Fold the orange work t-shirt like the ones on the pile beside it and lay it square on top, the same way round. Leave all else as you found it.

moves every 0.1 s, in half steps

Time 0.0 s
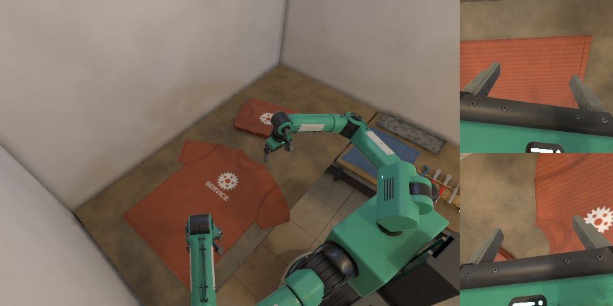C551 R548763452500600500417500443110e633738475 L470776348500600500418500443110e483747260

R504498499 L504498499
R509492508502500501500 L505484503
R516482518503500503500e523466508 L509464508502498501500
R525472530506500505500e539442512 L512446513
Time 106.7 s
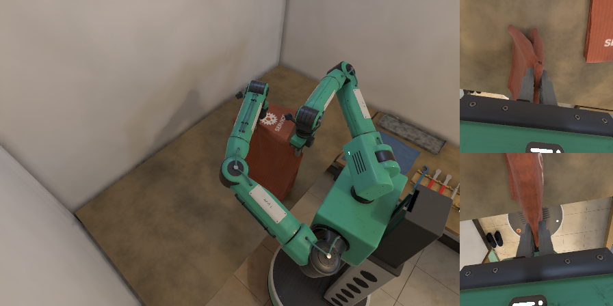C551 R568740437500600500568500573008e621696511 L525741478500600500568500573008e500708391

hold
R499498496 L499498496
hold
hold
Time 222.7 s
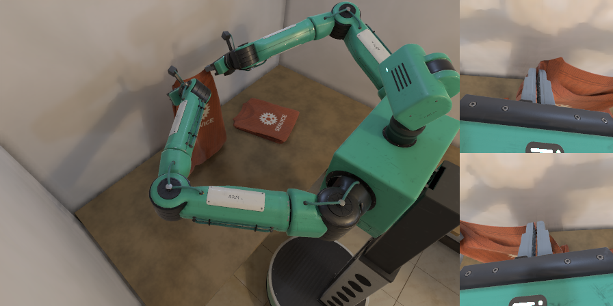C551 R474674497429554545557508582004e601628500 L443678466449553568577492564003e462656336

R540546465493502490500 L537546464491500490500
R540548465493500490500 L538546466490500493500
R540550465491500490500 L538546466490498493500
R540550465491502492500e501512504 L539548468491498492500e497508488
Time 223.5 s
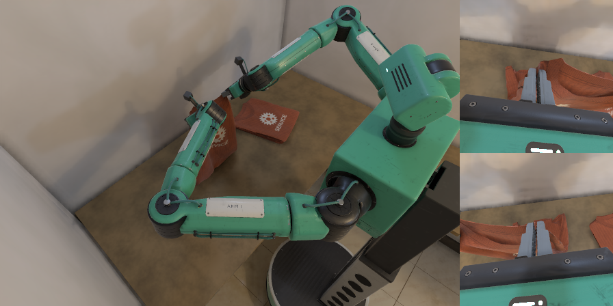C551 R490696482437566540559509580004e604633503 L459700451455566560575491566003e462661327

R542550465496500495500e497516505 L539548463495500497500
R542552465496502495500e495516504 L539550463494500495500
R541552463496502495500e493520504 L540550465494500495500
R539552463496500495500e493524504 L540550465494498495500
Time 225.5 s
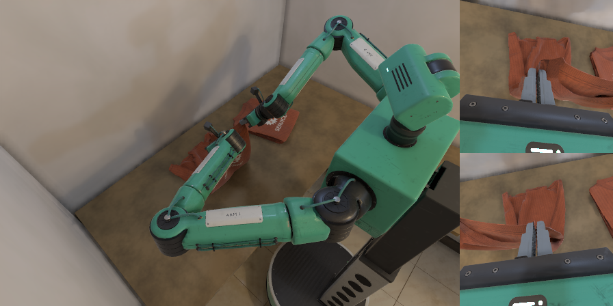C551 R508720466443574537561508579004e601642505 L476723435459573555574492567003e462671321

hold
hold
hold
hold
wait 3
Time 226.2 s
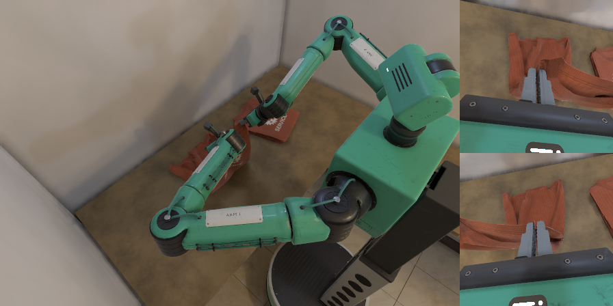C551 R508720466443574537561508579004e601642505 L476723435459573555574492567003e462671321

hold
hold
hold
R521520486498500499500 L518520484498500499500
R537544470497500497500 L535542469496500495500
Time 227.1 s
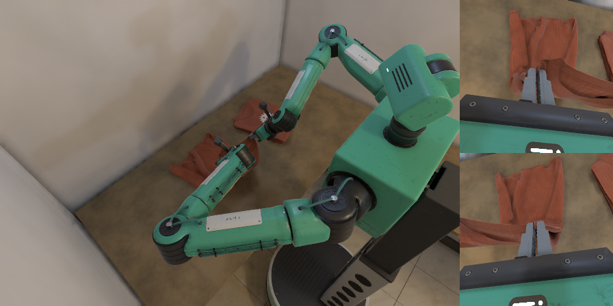C551 R519734456447577534562508578004e598650505 L487738425462577552573491568003e463677318

R542550465496502495500e487538500 L539550463494498495500
R544550464496500495500e486538496 L538550466494498495500
R541550463496500495500e487536498 L540550465494500495500
R541552463496500495500e486542496 L539548463495500497500
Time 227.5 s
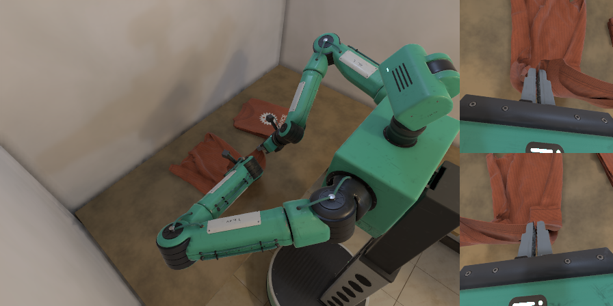C551 R527746448450580532562508578004e595659504 L495749418464580549573491568003e464683317

R539550463496500495500e486542494 L537546464495500497500
R539550463496502495500e487544491 L538548466495500497500e502520499
R540548465497502497500e489544491 L536548467497500497500e507526496
R540546465497500497500e489544491 L536546467497500497500
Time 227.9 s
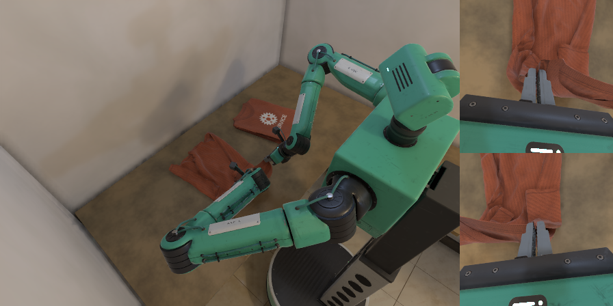C551 R536757441452583530563508577005e592669502 L502760411466582546572491568003e465689316

R540548467497500497500e490548488 L537548464497500497500
R540546467497500497500e492548488 L536546467497498497500
R538546466497500497500e490542488 L537544468497498497500
R539546468497500497500 L535544471495500497500
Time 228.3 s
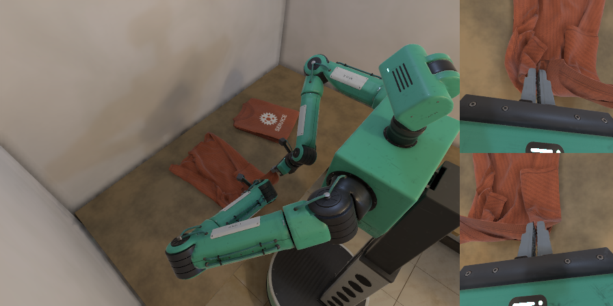C551 R543767433454584528563509577005e590679499 L510770404468584544572491569003e468696314

R539544468497500497500 L535544469495500497500
R537544468497500497500 L535544469497500497500
R535542469497500497500e495542483 L533542470498500499500
R535542469497500497500e495540483 L531540470498500499500
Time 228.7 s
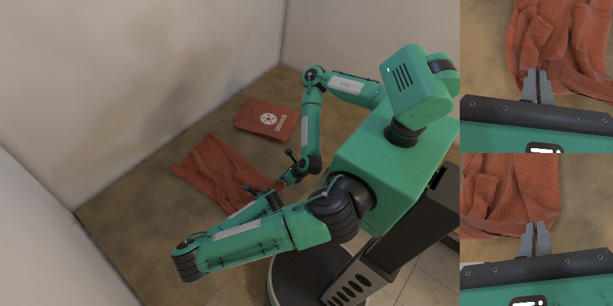C551 R551777427456586526563509577005e589689495 L517780397470585542572491569003e470702313

R535540471497500497500e497540482 L531540470497500497500
R535540471 L533540470497500497500
R533538472499500496500 L533538470497500497500
R533538472497500497500 L531536470
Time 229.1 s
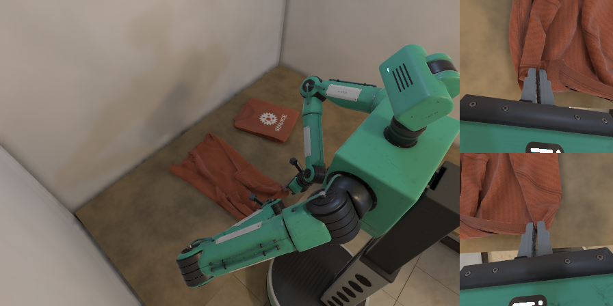C551 R558786420458588525564509577005e588699491 L523789391472587541572491569003e473708312

R532536474e501536483 L530534473498500499500
R532536474e500536479 L530534473498500499500
R530534475e498534478 L528532473
R531532476e484520473 L528530473
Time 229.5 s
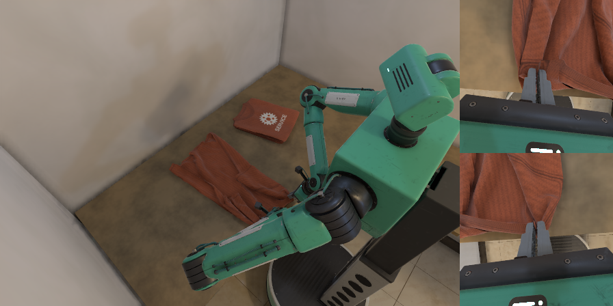C551 R564794415458588524564509577005e588707486 L529796385473588540572491569003e476713310

R529532477e468506468 L528530475
R527530478e462502461 L526528476
R526528476e463504461 L526528476
R527526478e468506461 L524526476
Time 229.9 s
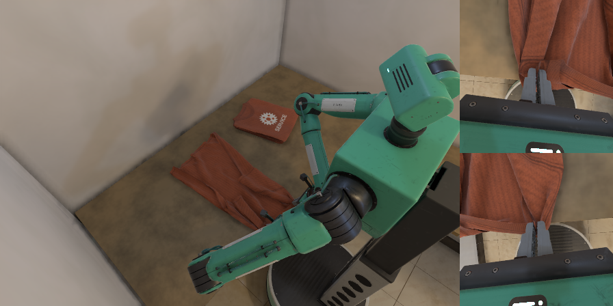C551 R569801410458588524563509577005e581709478 L535803380473588540572491569003e480719309

R527526480e472508462 L525524478
R525524480e480510468 L522520481
R515514487 L513512488
L507504496
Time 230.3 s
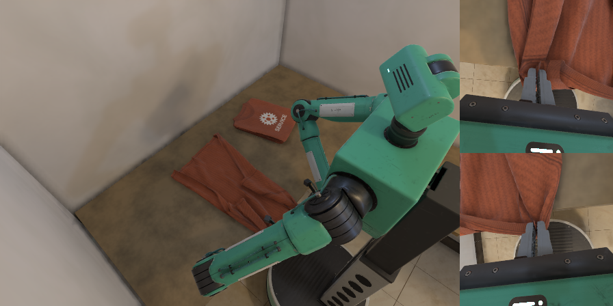C551 R573805407458588524563509577005e577711471 L538807377473588540572491569003e482722308

hold
hold
R504500501500500500505 L502498499500498500514
L502498499500498500506
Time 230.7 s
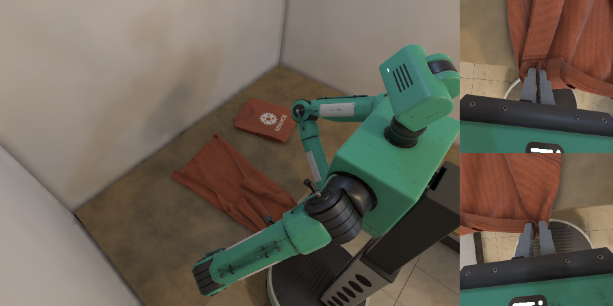C551 R573805407458588524563509577010e577712472 L538807377473588540571491570009e482722308

R502498499
hold
R502498499500500500513 L502498501500500500514
hold
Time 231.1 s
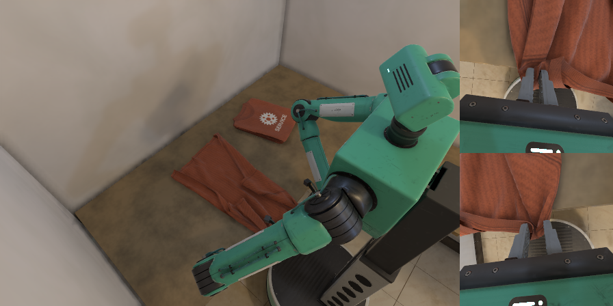C551 R573805407459588524564509577023e577711472 L538807377473588539571491570019e482722308

hold
hold
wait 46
R502500499500500500510 L502498499500500500510
hold
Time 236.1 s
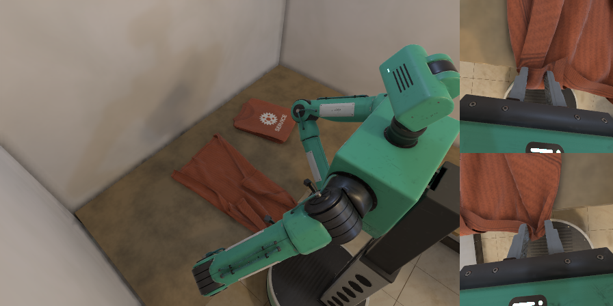C551 R573805407459588524564509577033e577712472 L538807377473588539571491570033e482722308

R502496499500500500503 L504496499
R508482498 L505482496
R513466496 L508466491500500500505
R514456498e507490517 L505456488
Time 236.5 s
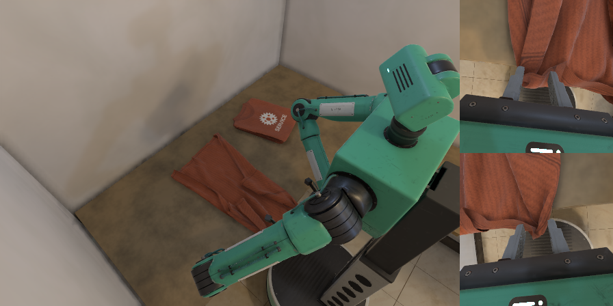C551 R574802406459588524564509577036e577711472 L539803376473588540571491570038e482721307

R511452501502500499504e516494525 L501452489499500502500
R503452512504502501500 L493452498499500504500
R497454524504502501500 L481450506500498506503
R486456537506502500500 L466450512500496506500
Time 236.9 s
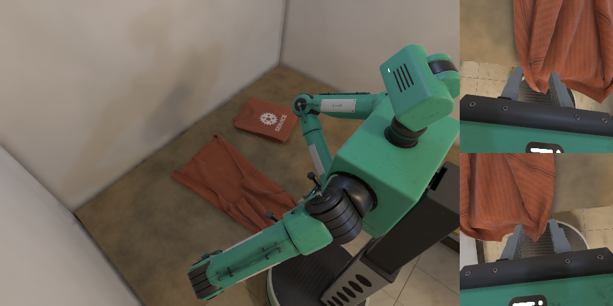C551 R575791408459587526564507576040e579707477 L537793375470587539571493570041e480717305

R477456550506504500500 L457450517498496507500e478464502
R468456561506504500500 L447448526498496509500e473458506
R463456571506502500503 L441448534500498508500e474454503
R457454573508502500500e534440559 L437448535500498508500
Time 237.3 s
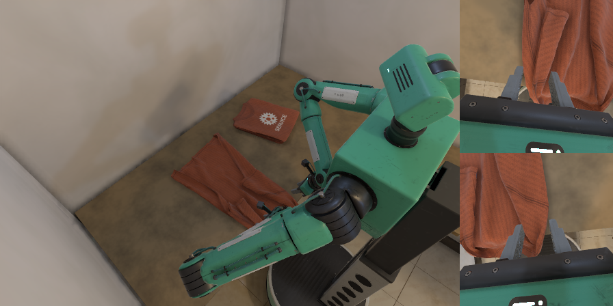C551 R567782421460586531566503575041e580694486 L525782380465586538569497572041e474708305

R456454571508504500500e542448557 L437446535498496507505
R459450568506504500500 L442444536500496506500
R460448562505502503500 L446442537502498506500
R461444557505500503500e525426534 L450440535504500505500
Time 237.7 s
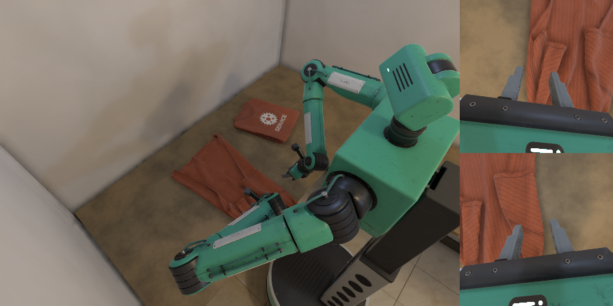C551 R557771436460584536567500574043e588681497 L511770388460584537568500573041e470698305

R462442555503500503500e524426526 L452440535503500503505
R463442552503500503500e526426526 L452442535503500503505
R465444552503500503500e530436523 L452442535503500503497
R465446550503500503500e531440520 L454444534503500503500
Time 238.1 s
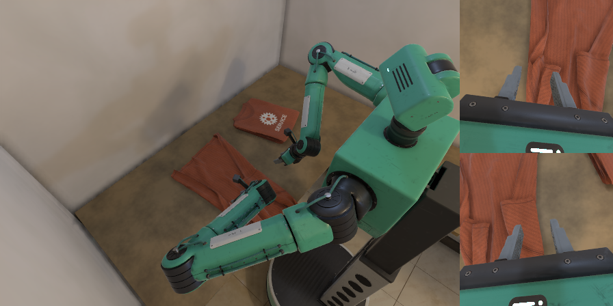C551 R549759448459583538567500574043e593666503 L500758395459583539568500573045e467689304

R467446549503500503500e530438516 L454444536503500503500
R467446549503500503500e531444514 L456446536503500503500
R467448545503500503500e531452512 L460450533503500503500
R469448542503500503500e528450511 L461450532503500503500
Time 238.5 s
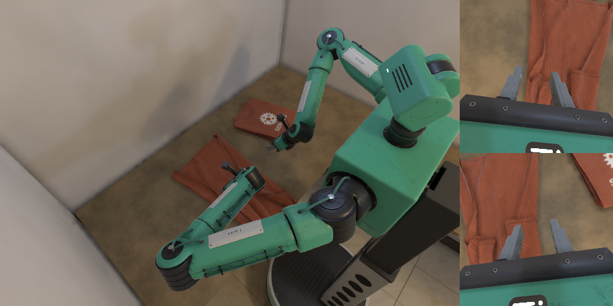C551 R540748458457581540567499574043e600653506 L490746403457581540568500573043e466681304

R471452538503500503500e523456506 L465456531501500504500
R474456533e523464506 L467458530
R477458530501500504500e520470503 L470462527503500503500
R479462529 L474466526
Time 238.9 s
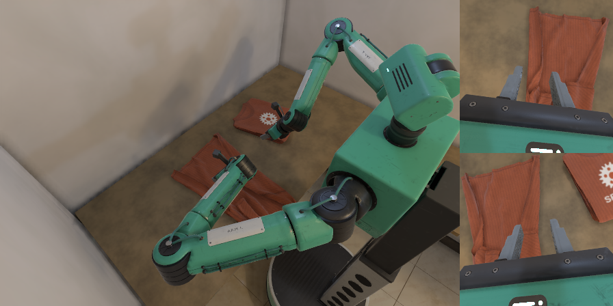C551 R534738466455580541567500574043e604645507 L482738409455579541568500573043e465676306

R482468524502500501500 L480470523
R491480513502500501500 L489480514
R497492505
L502498499
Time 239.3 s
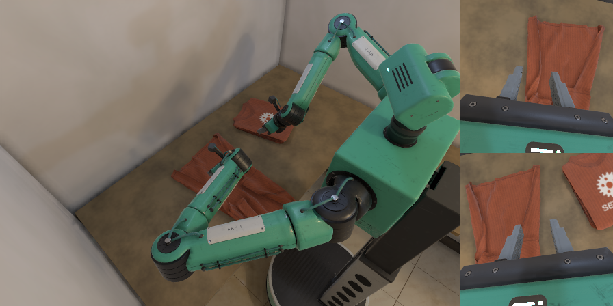C551 R531734469455579542567500574043e606642507 L479734413455579542568500573043e464675307

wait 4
R504500499
hold
hold
hold
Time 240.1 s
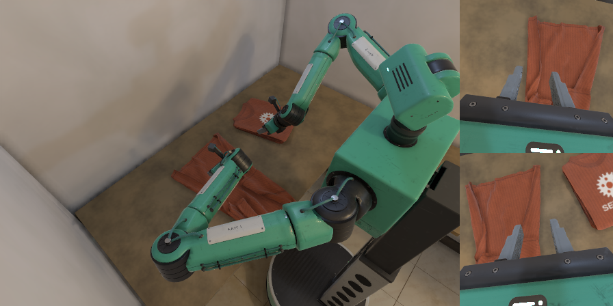C551 R531734469455579542567500574043e606642507 L479734413455579542568500573043e464675307

B503501500
B511503500
B524506500
L497502503500500500500 B535509501
